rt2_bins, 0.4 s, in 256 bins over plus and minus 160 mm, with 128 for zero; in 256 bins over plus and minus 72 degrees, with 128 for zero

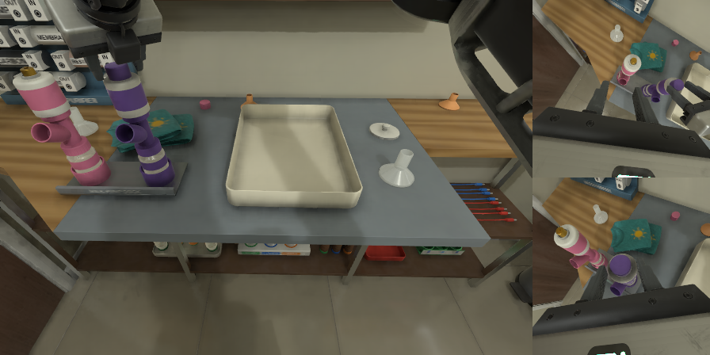R 575 102 255, 62 29 -73, 43 -90 1, 51. L 516 280 355, 57 2 -82, 2 -100 -1, 42. Base. Head -15 43. Camera 120 -21 393, 71 -19 -68, -26 -97 0

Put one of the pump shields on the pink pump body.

0 128 127 130 128 128 128 120 128 128 128 128 128 128 158 128 128 128 128 128
